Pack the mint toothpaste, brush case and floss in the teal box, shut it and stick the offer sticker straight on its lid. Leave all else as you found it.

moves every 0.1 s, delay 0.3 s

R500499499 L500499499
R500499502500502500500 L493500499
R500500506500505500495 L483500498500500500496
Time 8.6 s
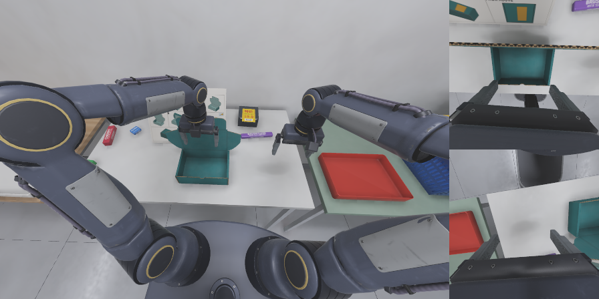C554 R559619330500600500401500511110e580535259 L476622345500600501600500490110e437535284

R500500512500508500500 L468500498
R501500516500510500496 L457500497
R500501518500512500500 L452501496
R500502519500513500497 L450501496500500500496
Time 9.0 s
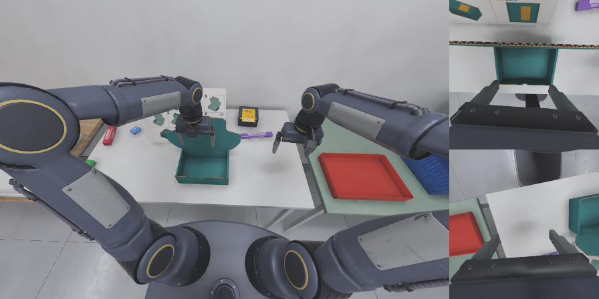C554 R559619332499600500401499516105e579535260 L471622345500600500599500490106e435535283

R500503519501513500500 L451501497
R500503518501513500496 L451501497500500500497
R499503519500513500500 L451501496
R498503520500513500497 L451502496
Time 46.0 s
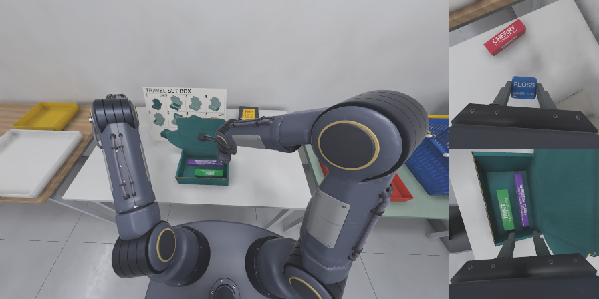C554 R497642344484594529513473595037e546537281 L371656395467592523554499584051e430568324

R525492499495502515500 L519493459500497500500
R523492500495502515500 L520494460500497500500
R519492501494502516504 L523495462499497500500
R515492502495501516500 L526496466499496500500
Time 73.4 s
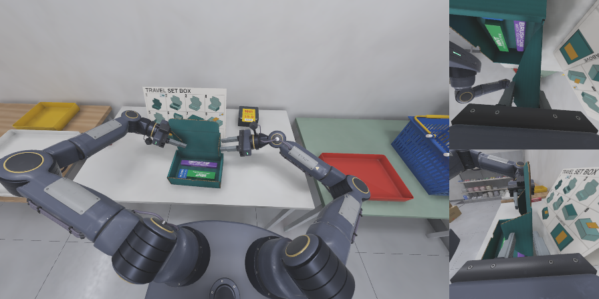C554 R496637356405528510511501599037e611636301 L458636359588546492509500600037e380586294

L501500503500500501505
L501500502500500501505
L501500502500500500505
L501500502500500500505
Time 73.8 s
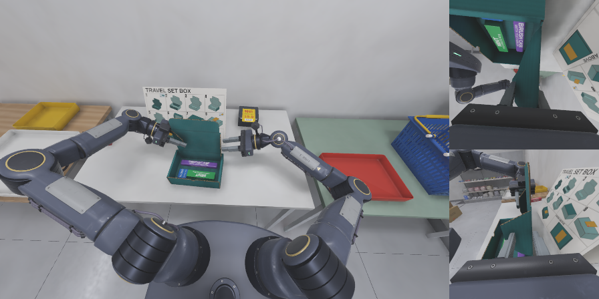C554 R497637356405528510511501599036e612636300 L458636360588547491510501599033e381586295

L501500502500500500505
L501500502500499501505
L500501502500499501505
L500500501501500500505
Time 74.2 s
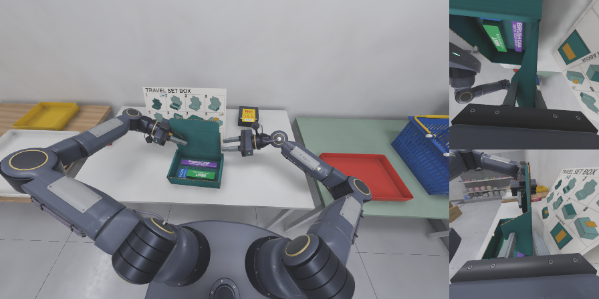C554 R497637356405528510511501599036e612636300 L458636361588547491510501599025e381587296

L500500500500500500505
L501500499500500500505
L501500499500500500505
L501500498500500500505
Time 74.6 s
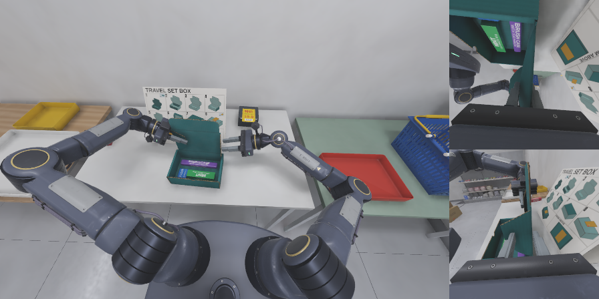C554 R497637356405528510511501599036e612636300 L458636362588547491510500599016e382587297

L501500498500500500505
hold
L501500498500500500505
R500499500500500501509
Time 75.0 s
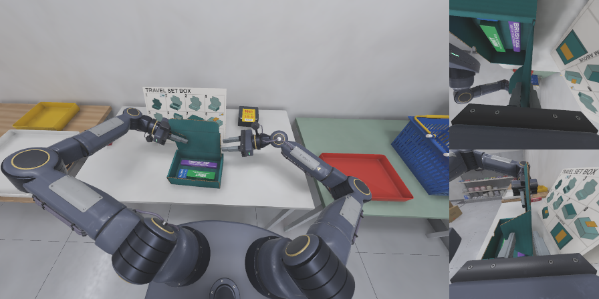C554 R497637355405528510511501599037e612636300 L458636362588547491510500600011e382587297

R501499502
R501500504
hold
R499500500
R497499500
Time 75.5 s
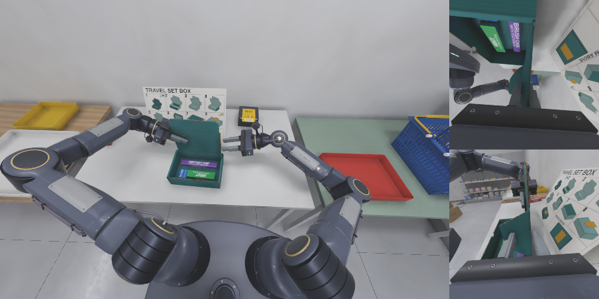C554 R497637356404527510511501599037e612637300 L458636362588547491510500600011e382587296

R494499500
R492499500
R492499500 L501500499
R493499500 L502500499
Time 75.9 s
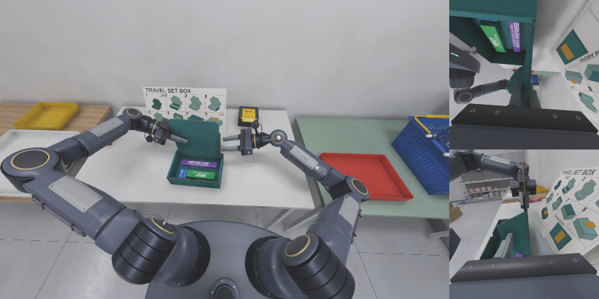C554 R497637357404527510510501599046e611637301 L458636362588547491510500600011e382587296

R495499500500501500503 L503500499
R495500499 L505500498
R494500498500500500496 L507500498
R493500498 L507500498
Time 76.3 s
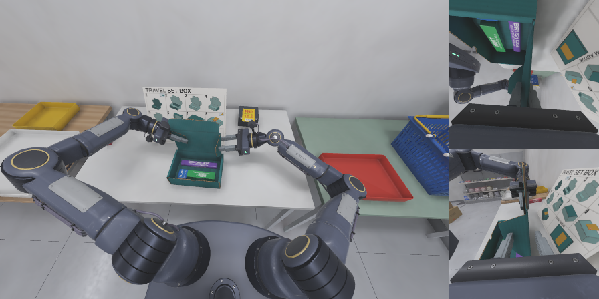C554 R494637357404528510511501599046e610637303 L458636362588547491510500600011e382587296

R493500498500500500496 L507500498
R494500498500500500496 L507500498
R494499498 L508500498
R495499499501500500496 L507500498
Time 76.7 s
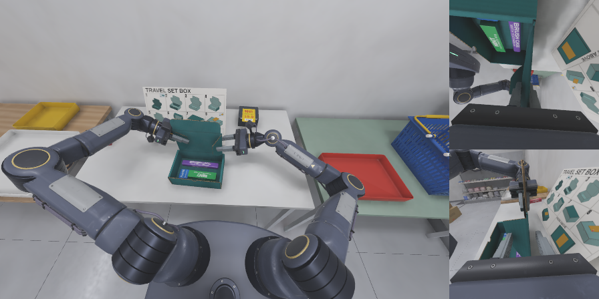C554 R491637357404528510511501599049e608636304 L460636362588547491510500599011e382587297

R495499499501500500496 L506500498
R495499499 L505500498
R495499499 L505500498
R496499499 L504500499
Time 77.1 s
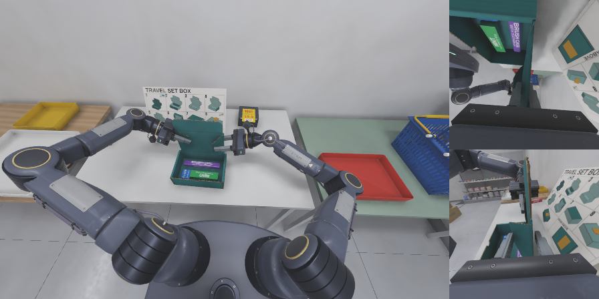C554 R489637357404528510511500599043e607636305 L462636362588547491510500600011e382587297

R498500499 L503500499
R499500499500500500495
L502500499500500501500
hold
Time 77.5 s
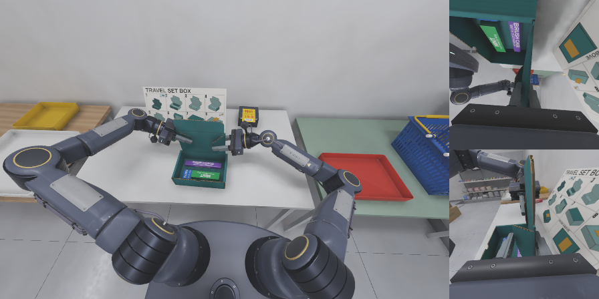C554 R487637357404528510511500599041e606635307 L463636362588547491510500600011e382587298

R501499499500501500505
hold
R501499499500500500500
hold
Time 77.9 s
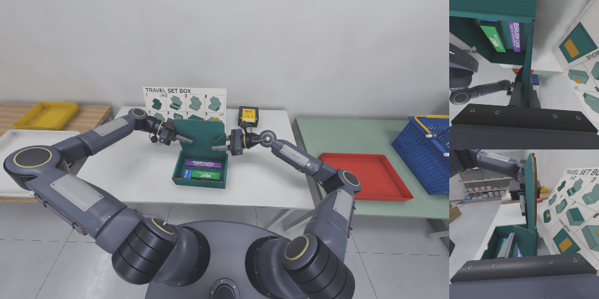C554 R487637357404528510510500599037e606635307 L463636362588547491510500600011e383587298

hold
R501499499500500500490
hold
R500499498500500500508
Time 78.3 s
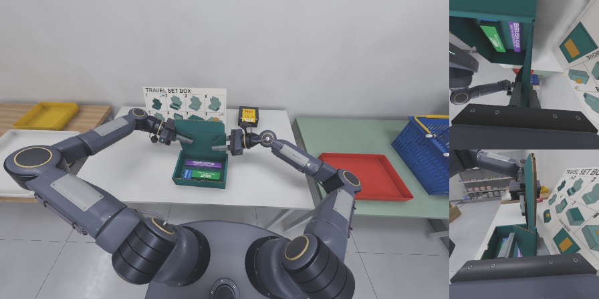C554 R487637357404528510511501599036e606635307 L464636362588547491510500600011e383587298

hold
hold
hold
L500500499
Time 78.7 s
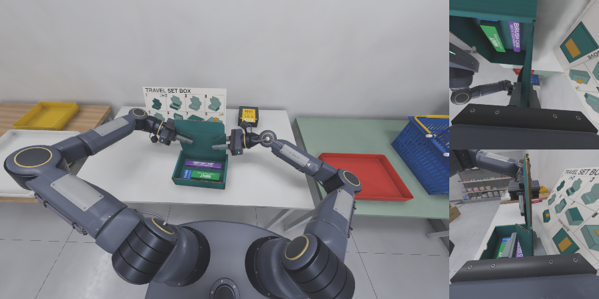C554 R487637357405528511511500599028e606635307 L464636361588547490511500599011e383587298

hold
R501499500500500500495
R501499501
R501499502
R501499502
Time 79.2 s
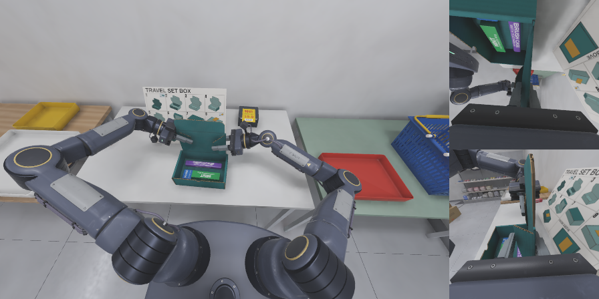C554 R487637357405528510511501599037e606635307 L464636362588547491510500600011e383587298

R501499502500500500495
R501499502
R501500502500501501495
R501500502
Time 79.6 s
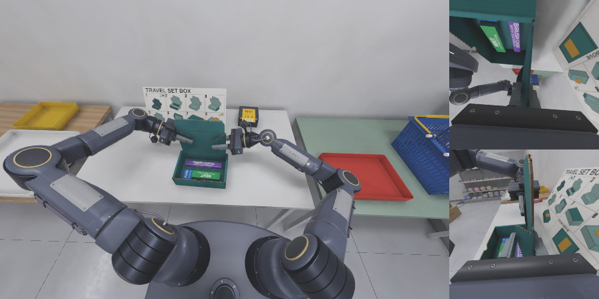C554 R487637358405528510511501599029e606635307 L464636362588547491510500600011e383587298

R501500502500500500495
R501499503
R501499502500500500495
hold
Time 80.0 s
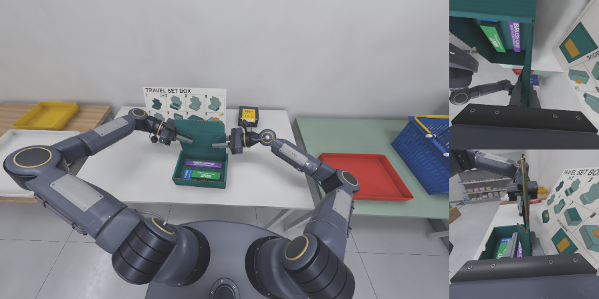C554 R487637359404527510511501599019e605636307 L464636362588547491510500600011e383587298

R501499500501500500495
hold
R501499499500501500497
hold
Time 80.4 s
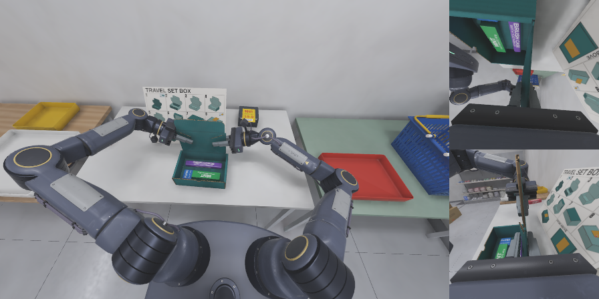C554 R487637360404528510511501599011e605636308 L464636361588547491510500600011e383587298

R501499499500501500497
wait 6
L500500499500500500540
L500500499500500500540
L500500499500499500540
R502499500 L500500499500499501540
L500499499500500500540
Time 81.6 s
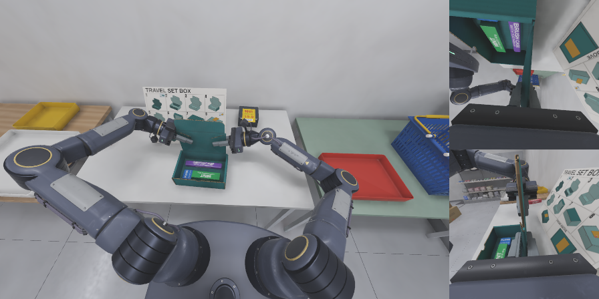C554 R487637360404528510510501599010e605636308 L464636361588547491510501599011e383587298

L501499499501500500527
hold
hold
hold
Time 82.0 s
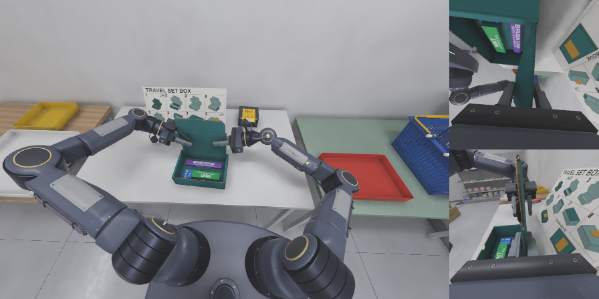C554 R487637360404528510511501599010e605636307 L463637361588547491510501600046e383587298

hold
R500499498500500500497 L497499500
L488498501
L476497502
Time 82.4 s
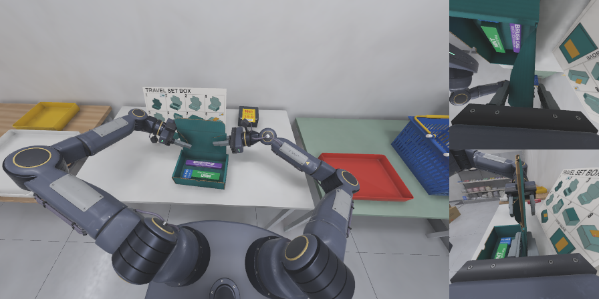C554 R487637360404528511511501599010e605636307 L463637361588547492510500600059e382587297

L464494501
L459490500500500501500
L457486499500499505500
L459481498501498509500
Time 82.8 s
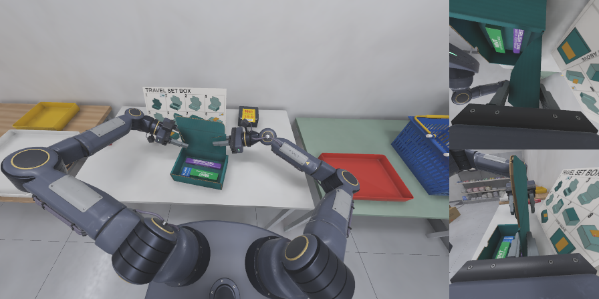C554 R487637360404528511512501599010e605635307 L458636362588547492509500600059e381587296

L463475493501497513500
R503500499500499500497 L470472487501497516500
L479473482501497517500
L487473477501498517500
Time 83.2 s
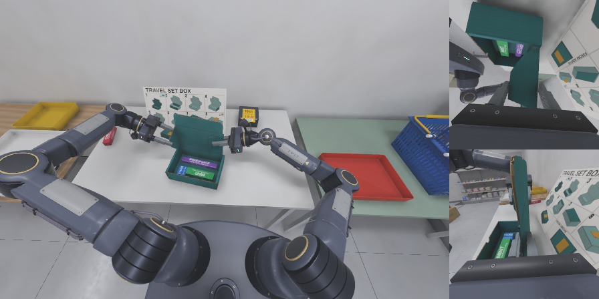C554 R487637360404528511511501599009e605635308 L442631362585553492509500600059e381583291

L494473469501500517500
L500476464501501517500
L503478461501502516500
L506481462501502514500
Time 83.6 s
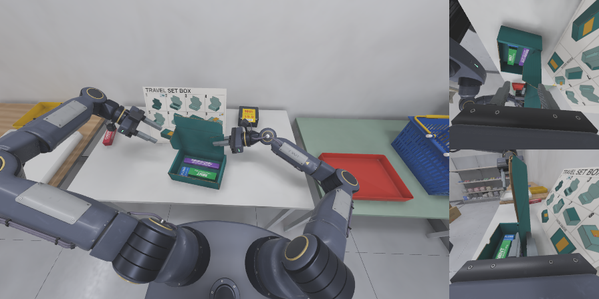C554 R487637360404528510511501599009e605636307 L431620355570571497504500600059e386566280

L507484468501502512500e550461473
L508487473500502510500
L508487476500502510500e578464490
L512486480501501513500e593469495
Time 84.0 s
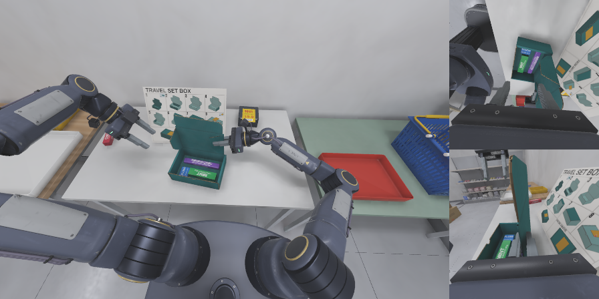C554 R487637360404528510511501599009e605636308 L432611340551586497506499600059e401546265

L518483486501501515500
L524482500501501514500
L528484515501501512500
L529487525501500510500
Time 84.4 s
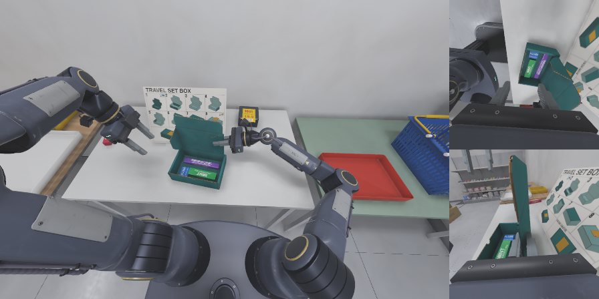C554 R487637360404528510511501599009e605636308 L435606331536593498508499600059e434531259

L528489529501500509500
L527490531501500508500
L529491533501500508500
L528494534501500507500
